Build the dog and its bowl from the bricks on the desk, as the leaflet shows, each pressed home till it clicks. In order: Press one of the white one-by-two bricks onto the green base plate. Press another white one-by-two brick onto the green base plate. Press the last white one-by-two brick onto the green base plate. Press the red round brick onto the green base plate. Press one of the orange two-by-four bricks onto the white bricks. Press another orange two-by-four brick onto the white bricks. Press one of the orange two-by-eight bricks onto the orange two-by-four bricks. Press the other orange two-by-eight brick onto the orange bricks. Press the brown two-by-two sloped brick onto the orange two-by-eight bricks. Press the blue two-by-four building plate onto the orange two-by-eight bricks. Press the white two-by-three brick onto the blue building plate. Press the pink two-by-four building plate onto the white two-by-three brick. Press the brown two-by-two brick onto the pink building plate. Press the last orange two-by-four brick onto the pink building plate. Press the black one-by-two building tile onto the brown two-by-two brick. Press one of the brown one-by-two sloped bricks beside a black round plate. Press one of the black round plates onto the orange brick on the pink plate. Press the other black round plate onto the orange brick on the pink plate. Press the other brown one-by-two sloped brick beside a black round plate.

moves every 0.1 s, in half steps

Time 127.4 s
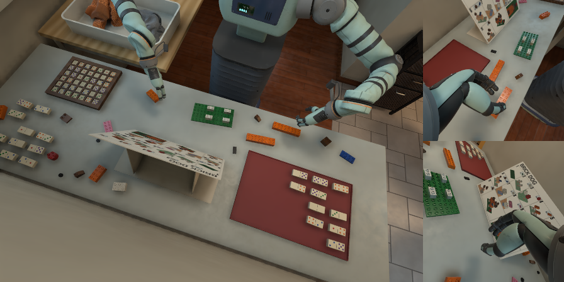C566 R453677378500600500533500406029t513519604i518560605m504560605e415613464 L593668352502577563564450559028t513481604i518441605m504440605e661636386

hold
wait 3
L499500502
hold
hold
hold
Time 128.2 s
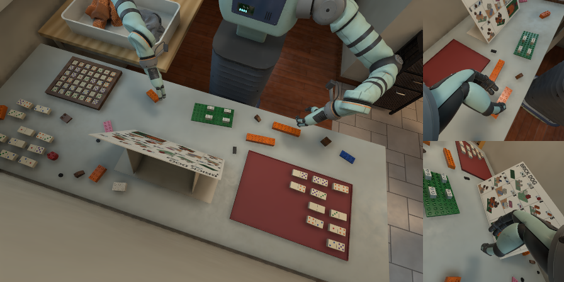C566 R453677378500600500533500406029t513519604i518560605m504560605e415613464 L593668352502577563564450559028t513481604i518441605m504440605e661636386

B503495501
B510486503
B518475504
B525465506
L489496499 B531457508
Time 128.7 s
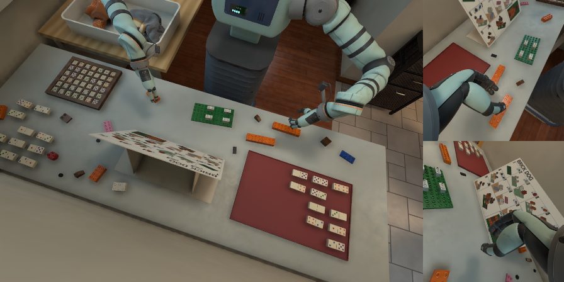C566 R443677374500600500534500406029t513519604i518560605m504560605e403613459 L583668349501577563563450560028t513481604i518441605m504440605e649637384

B534453508
B534452508
B533454508
B530459507
B524467506
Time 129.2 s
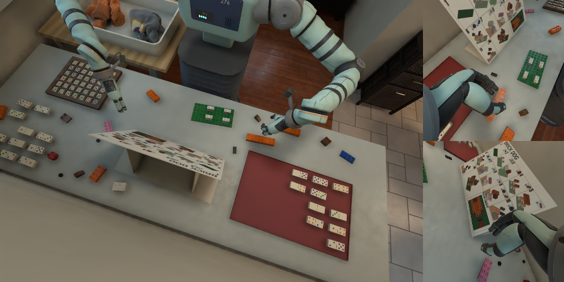C566 R415678362501600500537500407029t513519604i518560605m504560605e374613446 L555668342500577563561450561028t513481604i518441605m504440605e622636379

B516477504
B508489502
hold
hold
hold
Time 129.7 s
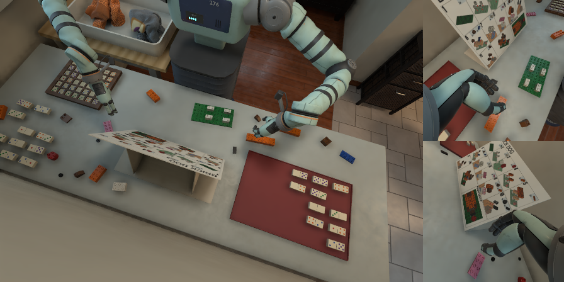C566 R409677359500600500538500407029t513519604i518560605m504560605e367612442 L550668340499577563561450562028t513481604i518441605m504440605e616636378

hold
hold
hold
hold
hold
